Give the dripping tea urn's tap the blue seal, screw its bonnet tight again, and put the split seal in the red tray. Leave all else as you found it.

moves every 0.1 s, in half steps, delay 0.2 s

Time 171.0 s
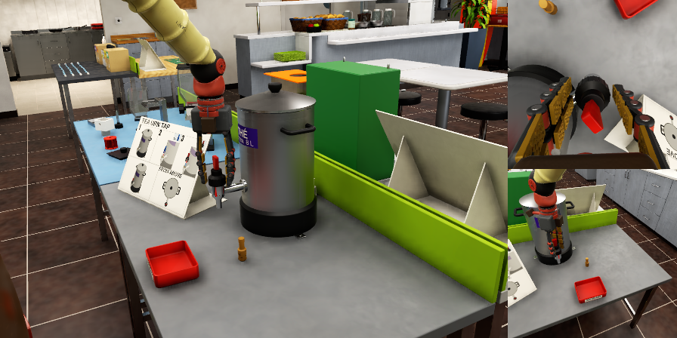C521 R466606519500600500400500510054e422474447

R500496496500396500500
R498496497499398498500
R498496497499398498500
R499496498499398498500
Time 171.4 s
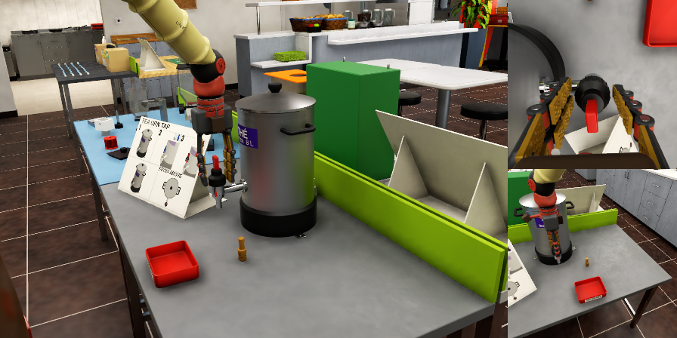C521 R467606519500600500417500444054e422473447

R501496497500398500500
R501496497500398500500
R500496496499396498500
R500496496499396498500
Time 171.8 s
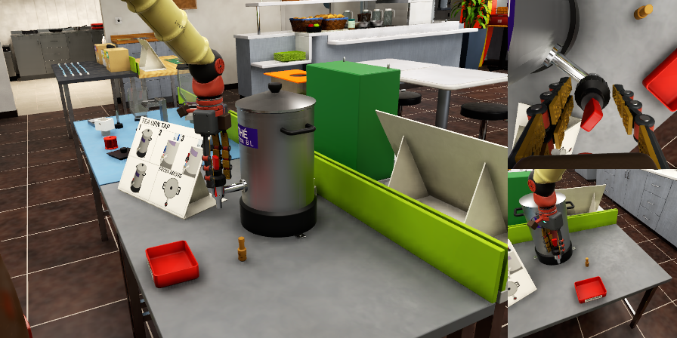C521 R466606519500600500476500403054e422473447

R498496497499398498500
R501496497499398498500
R501494497499402498500
R500486496500422500500
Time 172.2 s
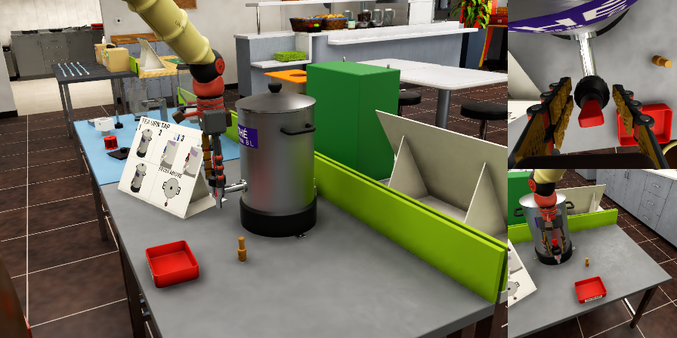C521 R466606519500600500548500412054e421473447

R498474497500448500500
R498456497500474500500
R498440497500490500500
R499424494507498496500
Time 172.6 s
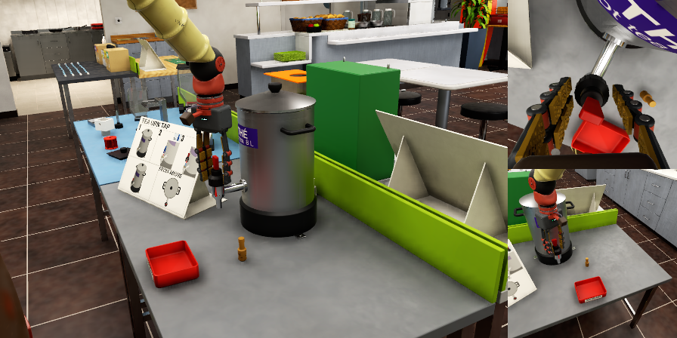C521 R466603519500600500584500445054e421470446

R493422485514500492500
R485434464522502487500
R477458444527502483480
R478488429530504480500
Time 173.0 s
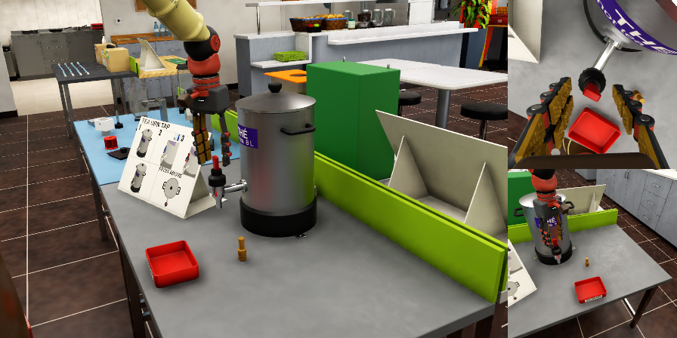C521 R466589518504600507585500447054e416456437

R483512426530504480500
R496536428528506481500
R506550433528508481500
R515562437528508481500
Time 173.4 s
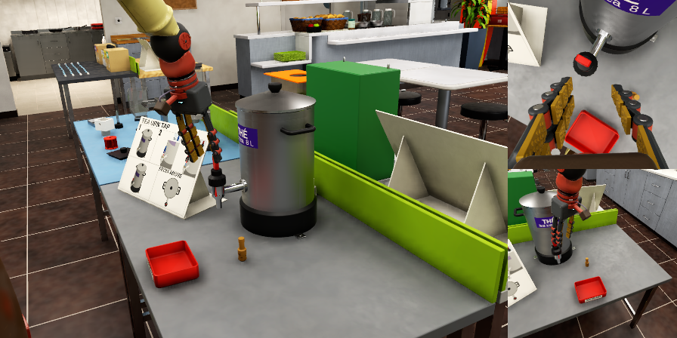C521 R462589504519594528584500445044e410446423

R521568438530508480500
R527572437529510478500
R530576437526512477500
R530580437524512478500
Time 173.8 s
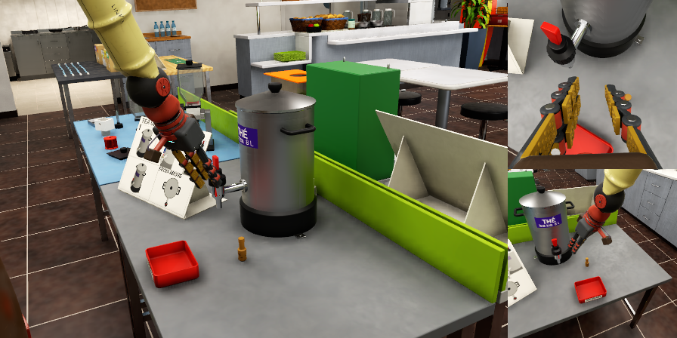C521 R465602491533583545580500440034e413453421

R529576440523510479500
R524562451518510484500
R520542467513508487500
R510522482508504493500
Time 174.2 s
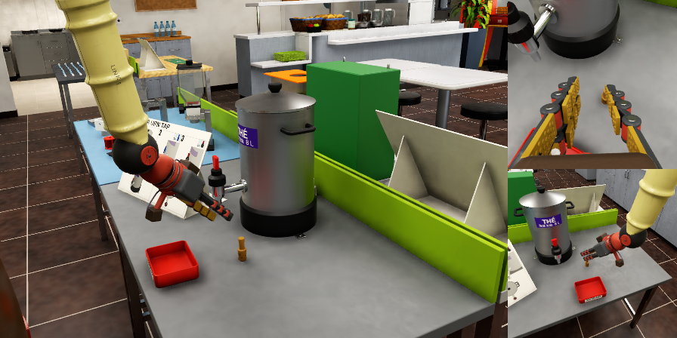C521 R471618479548569554575500434034e422470422

hold
R501498497
hold
hold
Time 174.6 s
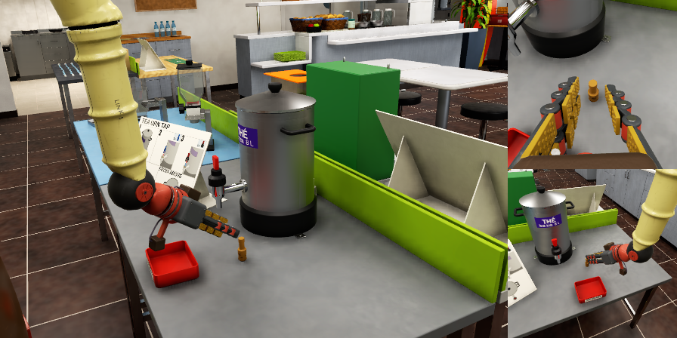C521 R473622476552564556573500432034e424475423

hold
hold
R500498500
hold
hold
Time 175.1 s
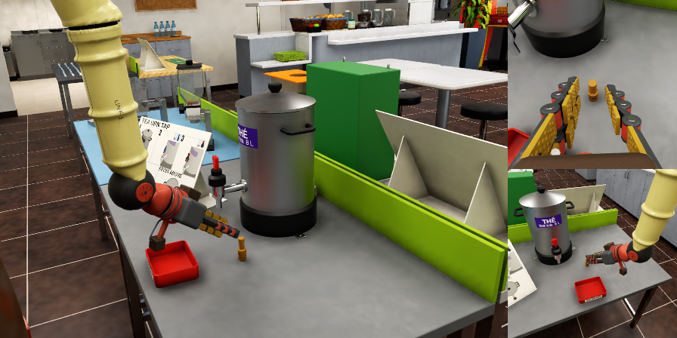C521 R473622476552564556573500432034e424475423

R501496497
hold
R507504503
R517518516
R523526523500500500491
R524528525
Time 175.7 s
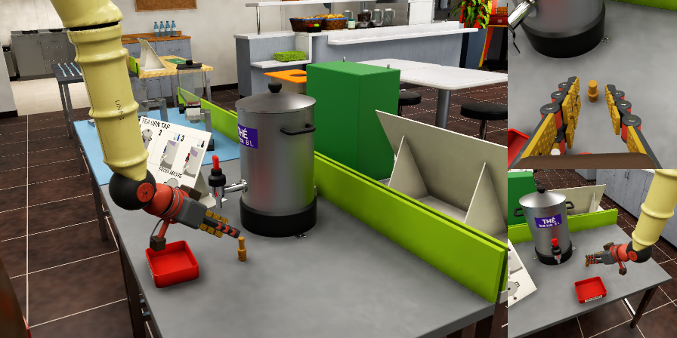C521 R474623477552564556573500432034e425477424

R522522522
R518520517
R513512511
R505504504
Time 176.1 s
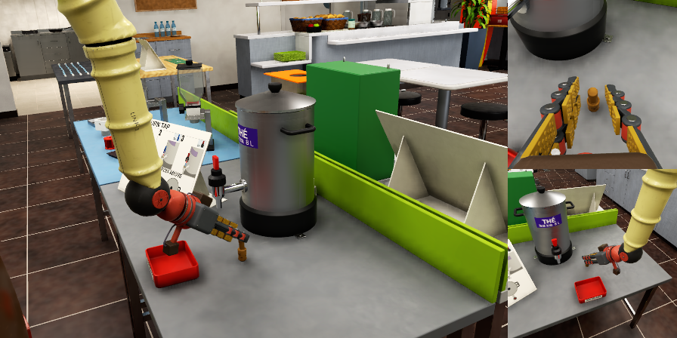C521 R479630483552564556573500432033e428483427

R502498499
hold
R501496497500500500475
R499496498
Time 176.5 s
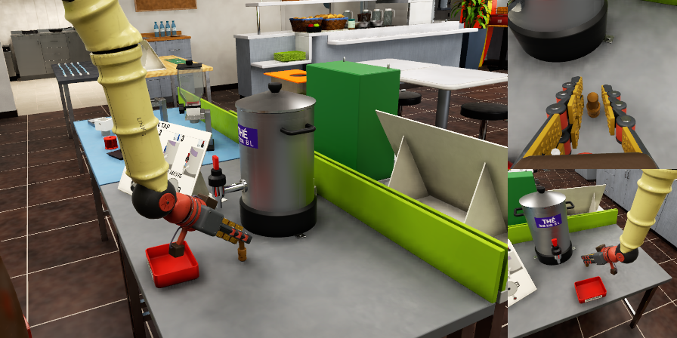C521 R480631484552564556573500432025e428485427

hold
hold
hold
hold
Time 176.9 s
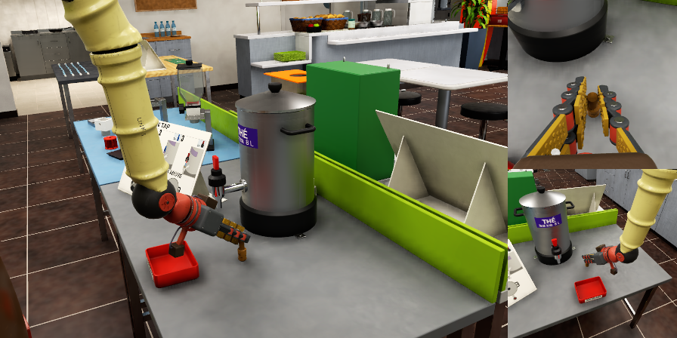C521 R480631484552564556573500432014e428484427

R501486497
R501466497
R501450497
R499446498
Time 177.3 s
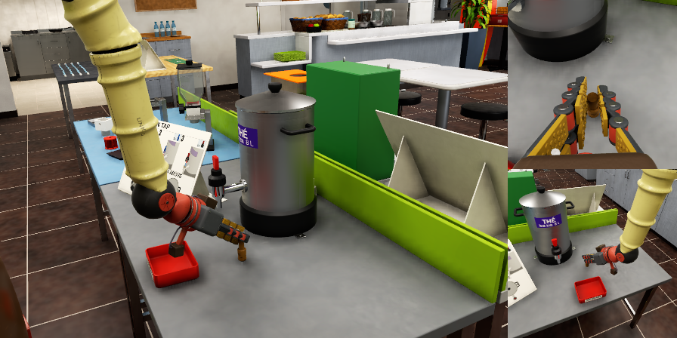C521 R480630484552564556573500432013e428482427

R499460498
R502478499
hold
hold
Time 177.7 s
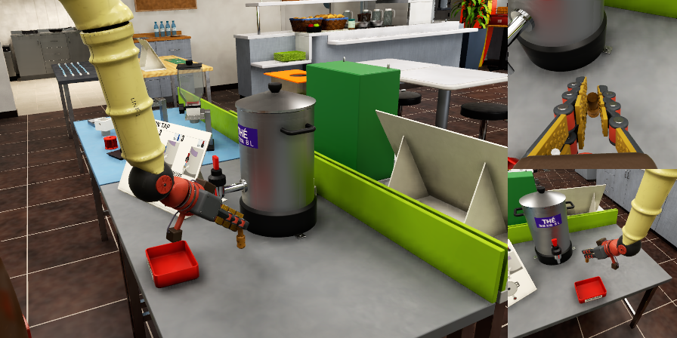C521 R480621484552565556573500432013e425475425

hold
R498496497
hold
R497494495
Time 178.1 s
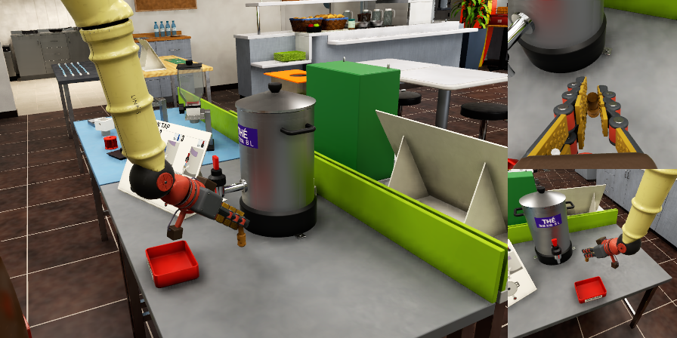C521 R480621484552564556573500432013e426475424

hold
R498496497
hold
hold
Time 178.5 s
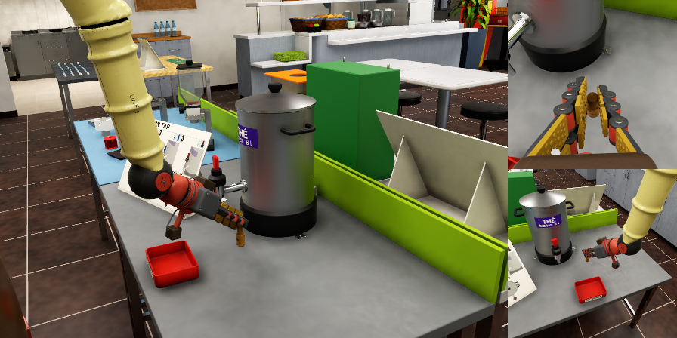C521 R480621484552564556573500432013e425475424

R476482496500498500500
R450468491500494500500
R423452486502492499500
R410448482502488499500e445454479
R399454480500486500500
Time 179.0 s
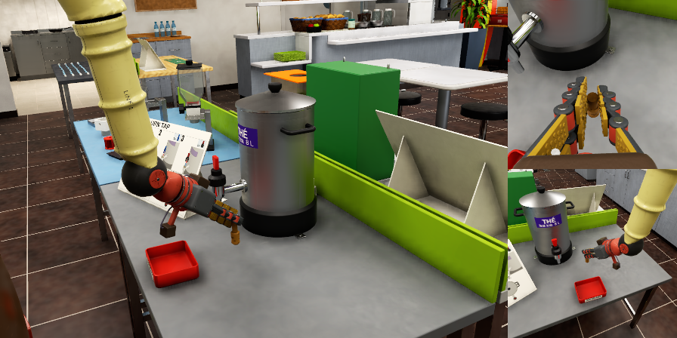C521 R473617483551565557575500434013e420469423

R393472478501486502500
R396500479501486502500
R404528481500486500500
R430542484500488500500
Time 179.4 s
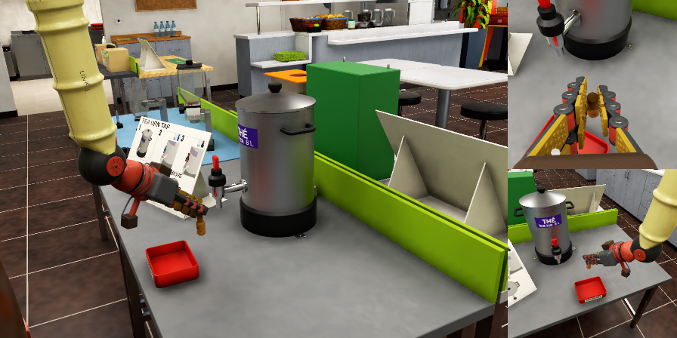C521 R453610479546564562580500441013e409463420

R459540490501492502500
R482524494
hold
hold
